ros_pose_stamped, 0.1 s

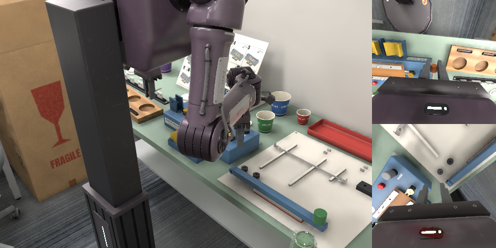R 290 -100 106, 0 0 -100, -68 -73 0, 30. L 249 295 146, 0 0 -100, 5 100 0, 17. Base. Camera -478 -742 779, 56 65 -52, 73 -68 -6
right_pose: {position: {x: 0.2900, y: -0.0997, z: 0.1057}, orientation: {x: -0.930, y: 0.366, z: 0.001, w: 0.001}}
right_gripper: {position: 0.0296}
left_pose: {position: {x: 0.2486, y: 0.2955, z: 0.1458}, orientation: {x: -0.027, y: -1.000, z: 0.002, w: 0.002}}
left_gripper: {position: 0.0167}
base: {forward: 0.0000, left: 0.0000, turn_left: 0.000}

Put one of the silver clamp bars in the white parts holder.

right_pose: {position: {x: 0.2927, y: -0.0635, z: 0.1082}, orientation: {x: -0.891, y: 0.454, z: 0.001, w: 0.000}}
left_pose: {position: {x: 0.2488, y: 0.2952, z: 0.1459}, orientation: {x: -0.027, y: -1.000, z: 0.002, w: 0.001}}
left_gripper: {position: 0.0000}
